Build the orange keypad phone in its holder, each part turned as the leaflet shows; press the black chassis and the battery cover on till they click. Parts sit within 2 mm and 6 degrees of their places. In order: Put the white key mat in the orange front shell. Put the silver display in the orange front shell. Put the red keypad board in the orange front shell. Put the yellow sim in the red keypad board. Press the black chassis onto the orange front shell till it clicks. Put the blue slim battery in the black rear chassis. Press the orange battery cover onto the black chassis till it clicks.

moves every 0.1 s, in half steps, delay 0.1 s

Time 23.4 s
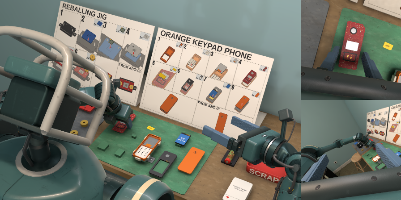C540 R536690461427506568566535567110e551749389 L469776557518591537591499458052e386726519

L500500500
hold
hold
L500500500500500500494
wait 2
L500492500
L501482497
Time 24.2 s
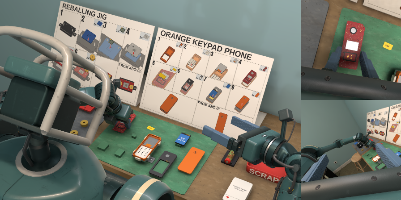C540 R536690461427506568566535567110e551749389 L469776557518591537591499458042e386726519

L510468481498502501500
L523464459497504502500
L538466437497504502500
L545472421497504502500
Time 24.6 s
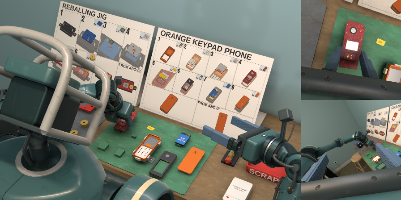C540 R536690461427506568566535567110e551749389 L471771554518592536590499457042e388725520

L548480415497506502500
L550486414495506503500
L550492414495506503500
L547500418496506500500
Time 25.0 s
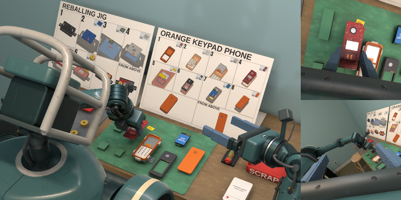C540 R536690461427506568566535567110e551749389 L482765535518593532588499453042e398725520

L534512439497504499500
L520520463498502501500
L510514485
hold
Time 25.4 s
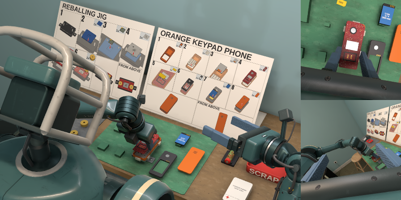C540 R536690461427506568566535567110e551749389 L490767521518594530587499450042e406728518

hold
hold
L499506505
L497512511
L498512508
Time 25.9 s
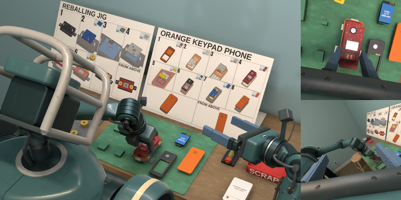C540 R536690461427506568566535567110e551749389 L490768521518594529587499450042e407728518

L499510503
hold
hold
hold
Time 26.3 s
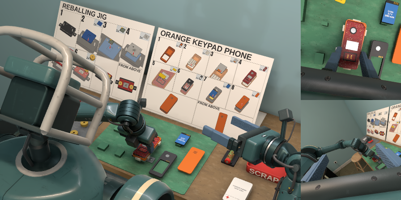C540 R536690461427506568566535567110e551749389 L490771522518594529587499450042e406729517

L500500500500500500514
L500500500500500500504
hold
hold
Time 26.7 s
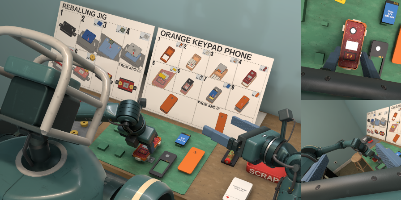C540 R536690461427506568566535567110e551749389 L490771522518594529587499450046e406729517

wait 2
L500490500
L500480504500500500487
L505472529502502499500
L509474560505506497500
L513482587507508496500
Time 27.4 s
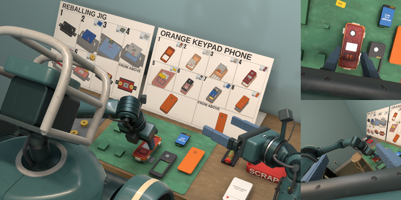C540 R536690461427506568566535567110e551749389 L490768523518594529587499450046e406727518

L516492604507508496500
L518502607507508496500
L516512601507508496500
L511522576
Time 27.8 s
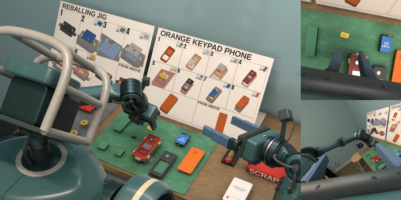C540 R536690461427506568566535567110e551749389 L493765546523592533583499445033e406723520

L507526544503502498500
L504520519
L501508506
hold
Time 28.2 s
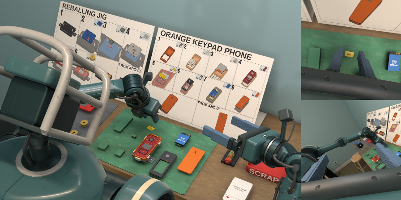C540 R536690461427506568566535567110e551749389 L495769557525591534582499443033e408723520

hold
L493500516
L487506530501500497500
L490528527
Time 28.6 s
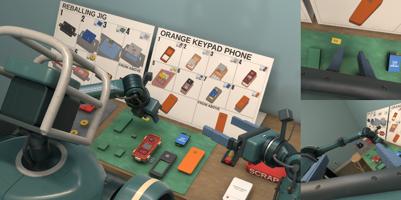C540 R536690461427506568566535567110e551749389 L495769558525590535582499443033e408723520

L494552513
L499546503
L500526500
hold
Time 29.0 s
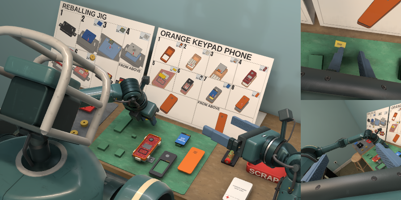C540 R536690461427506568566535567110e551749389 L493777562526590535582498443033e408726519

L500504500
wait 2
L500500500
L500492500
L498470501
L498444504
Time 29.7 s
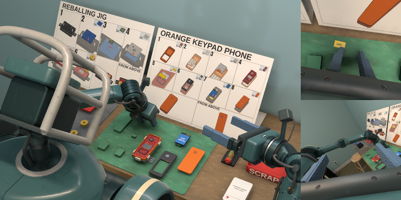C540 R536690461427506568566535567110e551749389 L493778562526590535582499443033e408726519

L495424515
L491424528
L489482534
L488550535500502500500
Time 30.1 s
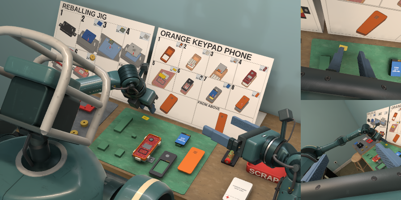C540 R536690461427506568566535567110e551749389 L492763565526590535582498443033e407720521

L491578521
L498568508
L500544500
L500524500
